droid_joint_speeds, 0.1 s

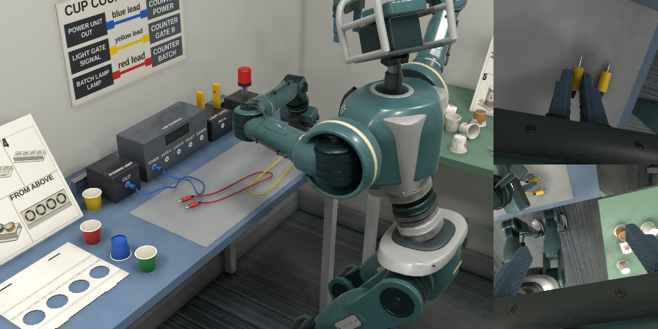R joints -4 125 36 99 -47 109 -151, 329 -351 355, 0 0 -100, 0 -100 0, 110. L joints 86 -14 -92 70 88 -69 -2, 399 -230 37, 2 -32 -95, -100 -6 0, 11. Torso joints 312. Base. Camera -502 1324 940, 51 -71 -49, -82 -58 -2

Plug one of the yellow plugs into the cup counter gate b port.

[0.00, 0.00, 0.00, 0.00, 0.00, 0.00, 0.00, 0.00, 0.12, 0.08, 0.08, 0.02, -0.01, -0.13, 0.51, 1.00, 0.000, 0.000, 0.000, 0.00]
